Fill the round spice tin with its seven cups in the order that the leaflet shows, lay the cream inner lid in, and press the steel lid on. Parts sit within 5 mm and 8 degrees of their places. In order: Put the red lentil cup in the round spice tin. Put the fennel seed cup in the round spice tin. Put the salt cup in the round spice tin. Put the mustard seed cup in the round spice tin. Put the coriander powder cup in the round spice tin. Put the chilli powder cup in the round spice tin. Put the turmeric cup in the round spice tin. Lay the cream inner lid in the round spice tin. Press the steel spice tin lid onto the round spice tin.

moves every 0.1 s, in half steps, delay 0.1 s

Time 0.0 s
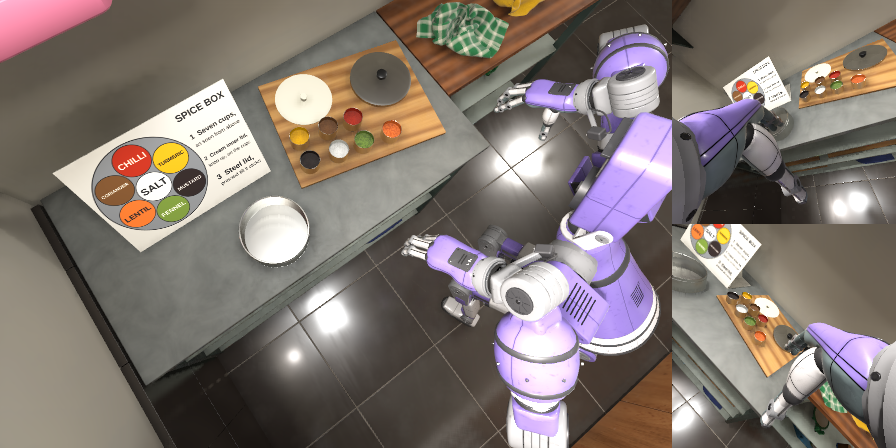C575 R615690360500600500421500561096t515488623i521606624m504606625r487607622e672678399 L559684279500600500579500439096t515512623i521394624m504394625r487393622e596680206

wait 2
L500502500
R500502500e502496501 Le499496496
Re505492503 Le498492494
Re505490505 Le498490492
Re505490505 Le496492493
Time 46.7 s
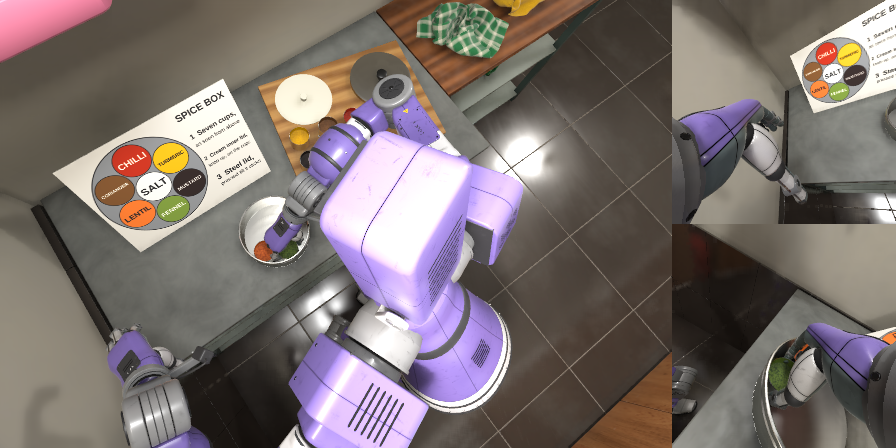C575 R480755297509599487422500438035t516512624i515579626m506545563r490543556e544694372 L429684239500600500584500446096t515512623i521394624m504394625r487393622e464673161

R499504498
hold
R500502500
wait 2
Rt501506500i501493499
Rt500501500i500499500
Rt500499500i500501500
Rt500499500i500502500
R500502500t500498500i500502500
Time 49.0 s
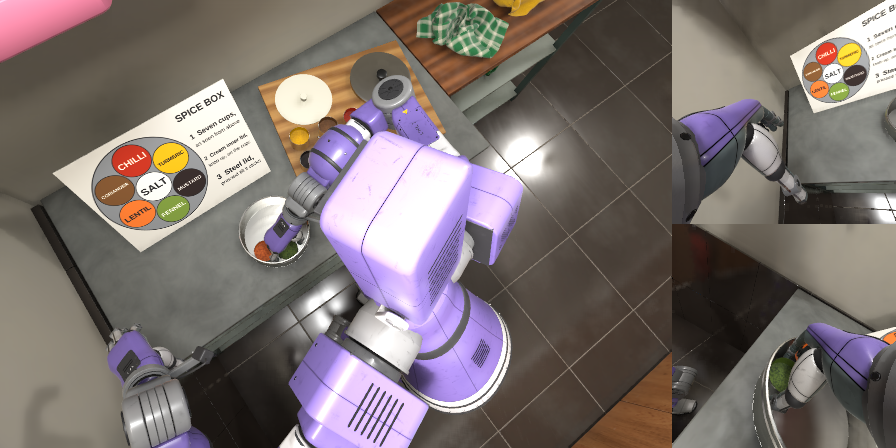C575 R480755297509599487422500438042t515508624i515585626m506544574r490540566e544694372 L429684239500600500584500446096t515512623i521394624m504394625r487393622e464673161

R500478500
R500468500
R500458500
R501448504502502499500
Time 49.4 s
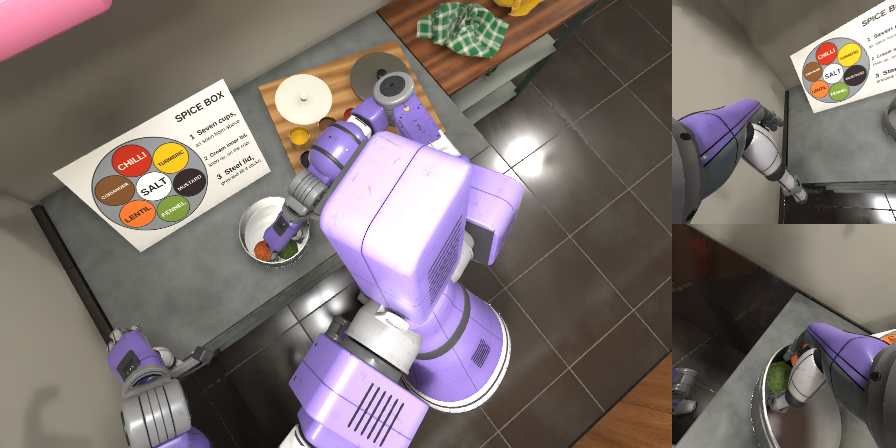C575 R480750297509599487421499438042t515508624i515585626m506544574r490540566e544692373 L429684239500600500584500446096t515512623i521394624m504394625r487393622e464673161

R503442512502508499500e506464513
R511444524502516499500
R523466546504522499500
R531486562504528501500
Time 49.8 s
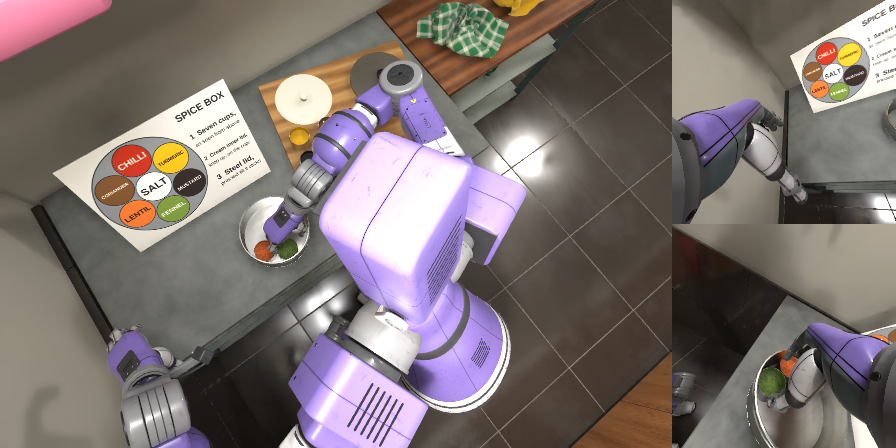C575 R482739301508599488417500444042t515508624i515585626m506544574r490540566e546686375 L429684239500600500584500446096t515512623i521394624m504394625r487393622e464673161

R535496569504530501500
R536500571504530501500
R536502571504530501500
R536502573504530501500
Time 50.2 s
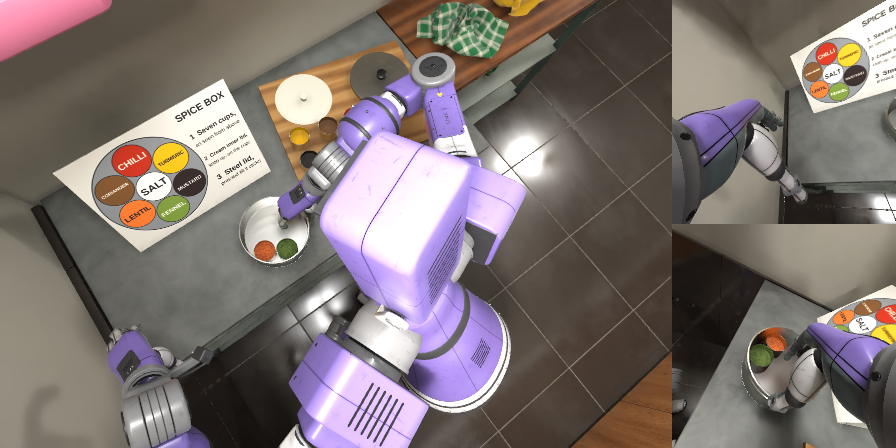C575 R489738315505599490407501464042t515508624i515585626m506544574r490540566e563683379 L429684239500600500584500445096t515512623i521394624m504394625r487393622e464673161

R534502572506528498500
R534502572506528498500
R534502572504528501500
R536500573504530501500
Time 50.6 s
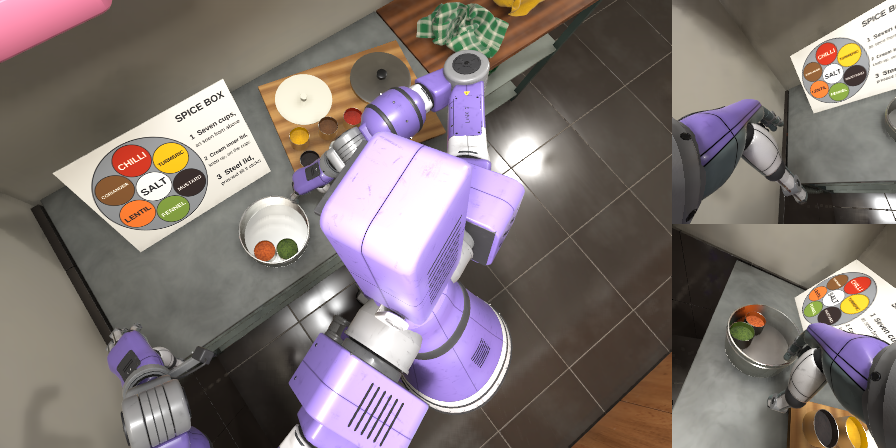C575 R496738330503600492401502484042t515508624i515585626m506544574r490540566e579680378 L429684239500600500584500446096t515512623i521394624m504394625r487393622e464673161

R534500572506530500500
R534500572506530500500
R535502569504530501500
R535502569504530499500
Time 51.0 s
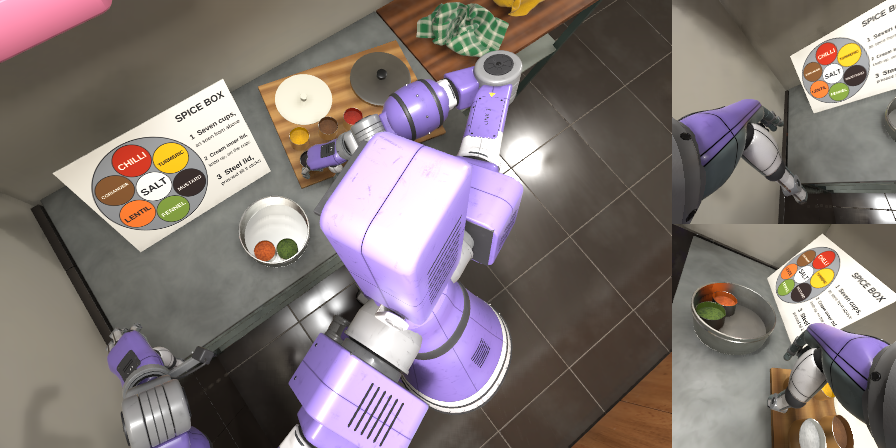C575 R503738346501600495400501506042t515508624i515585626m506544574r490540566e594675375 L429684239500600500584500446096t515512623i521394624m504394625r487393622e464673161

R536500573506530498500
R533500570506528500500
R532502570504528501500
R529504561504524501500
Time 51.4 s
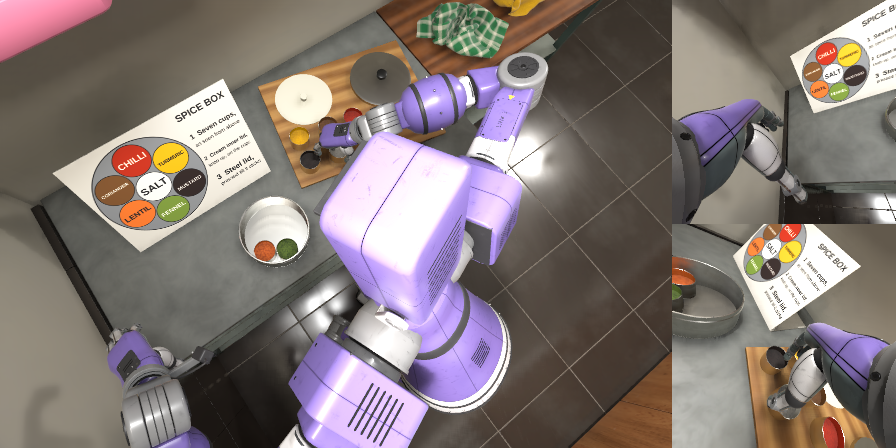C575 R511738361500600499404501527042t515508624i515585626m506544574r490540566e604670370 L429684239500600500584500446096t515512623i521394624m504394625r487393622e464673161

R524510551504516501500
R519518538502508499500
R510526522
R502528508
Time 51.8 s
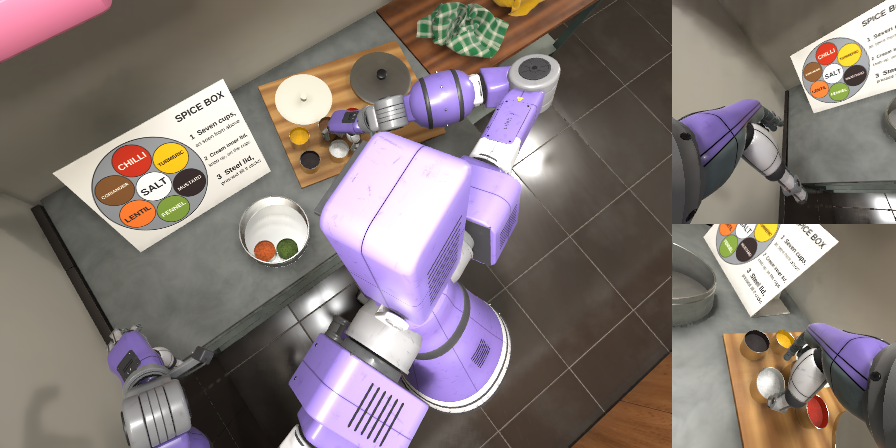C575 R515741371500600500407500537042t515508624i515585626m506544574r490540566e609668368 L429684239500600500584500446096t515512623i521394624m504394625r487393622e464673161

R500522500
R500514500
hold
hold
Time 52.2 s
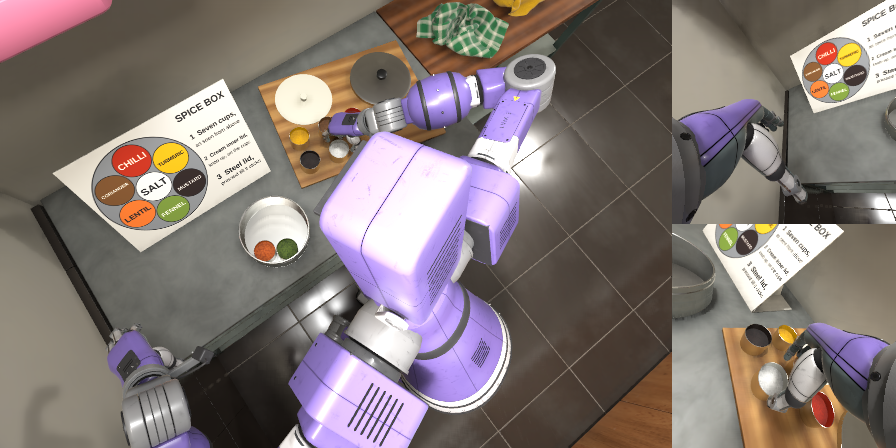C575 R515745371500600500407500537042t515508624i515585626m506544574r490540566e608669368 L429684239500600500584500446096t515512623i521394624m504394625r487393622e464673161

hold
R500500500t500496500i500504500
R500504500
R500510500i500503500
R498512501
R498512501
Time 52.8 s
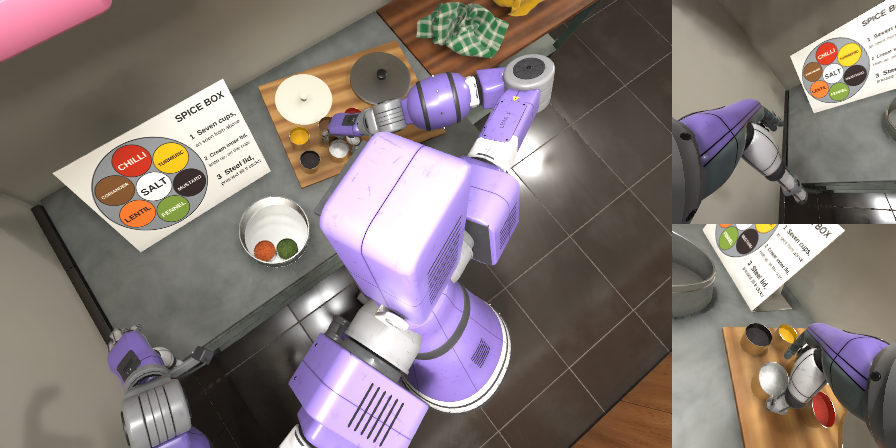C575 R515746371500600500407500537047t515505624i515589626m506544574r490540566e607669368 L429684239500600500584500446096t515512623i521394624m504394625r487393622e464673161

R500512500
R500512500
R499512498
R498512499
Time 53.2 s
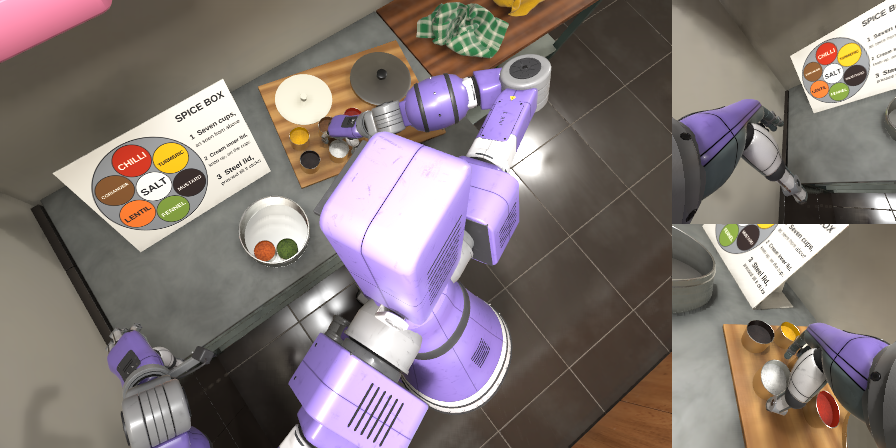C575 R515748371500600500407500537047t515504624i515589626m506544574r490540566e606670369 L429684239500600500584500446096t515512623i521394624m504394625r487393622e464673161

R500512500
R500512500
R500512500
R500512500
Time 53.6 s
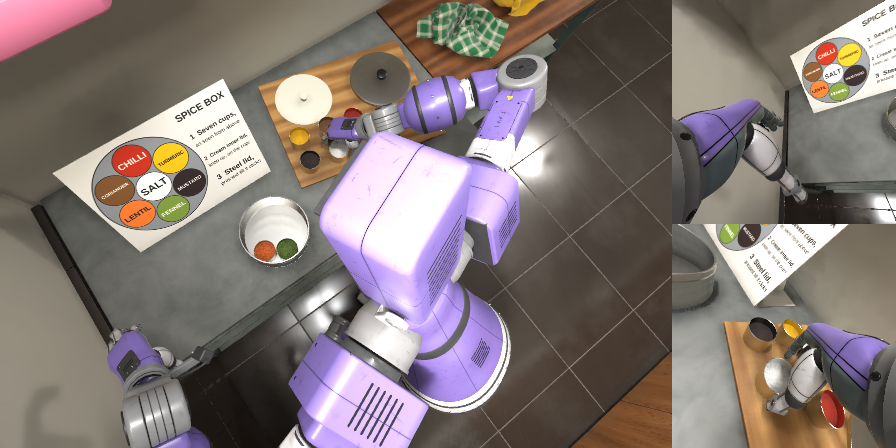C575 R515751371500600500407500537047t515504624i515589626m506544574r490540566e605671369 L429684239500600500584500446096t515512623i521394624m504394625r487393622e464673161

R500510500500502500500
hold
hold
hold
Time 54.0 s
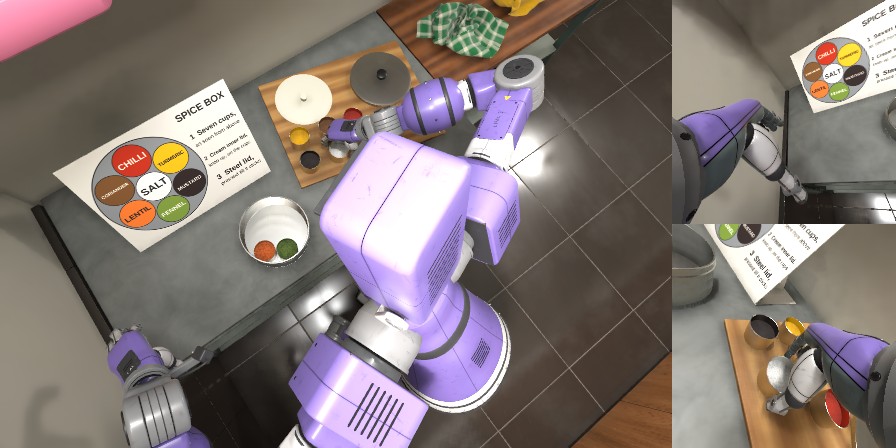C575 R515753371500600500407500538047t515504624i515589626m506544574r490540566e605672370 L429684239500600500584500446096t515512623i521394624m504394625r487393622e464673161

Rt500505500i500496500
hold
Ri500496500
Rt500504500i500496500
Rt500504500i500496500
Ri500496500
Rt500504500i500495500
Ri500495500
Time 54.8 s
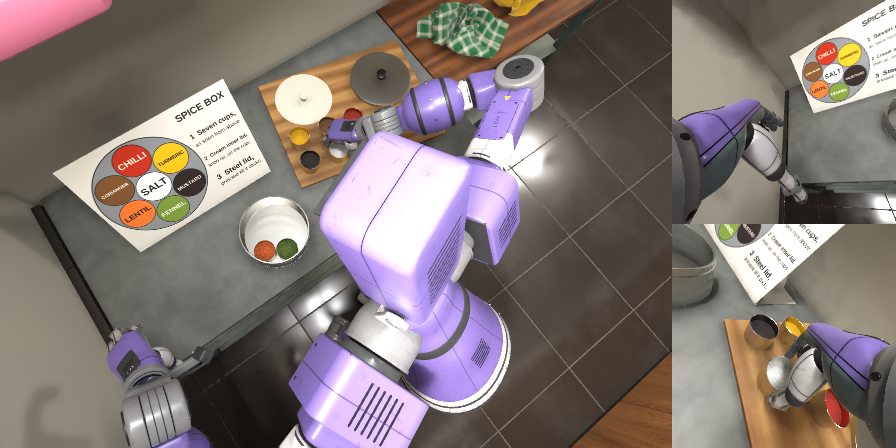C575 R515753371500600500407500538035t515512624i515581626m506544574r490540566e605671370 L429684239500600500584500446096t515512623i521394624m504394625r487393622e464673161

Rt501500500i500499500
Rt501504500i501495500m500500499
Rt501509499i501491499m500500497r500500497
Rt500510499
Rt500511499i500489499m500500497r500500497
Rt500511499m500500497r500500497
Rm500500497
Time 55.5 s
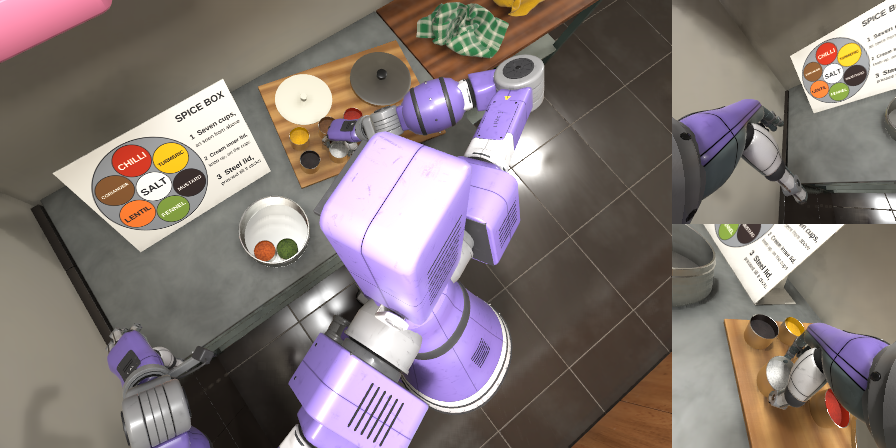C575 R515753371500600500407500538034t515513624i515579626m506544571r490540563e605671370 L429684239500600500584500446096t515512623i521394624m504394625r487393622e464673161

Rm500500497r500500497
Rm500500497r500501497
R501498502
R501494502m500500497r500501498
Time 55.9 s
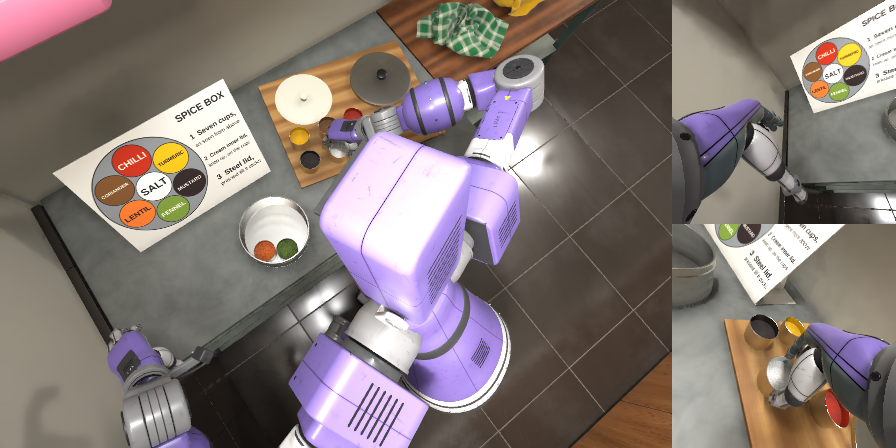C575 R515753371500600500407500538034t515513624i515579626m506544567r490540559e605671370 L429684239500600500584500446096t515512623i521394624m504394625r487393622e464673161

R500486500
R499480498m500500497r500501498
R500470500
R500464500
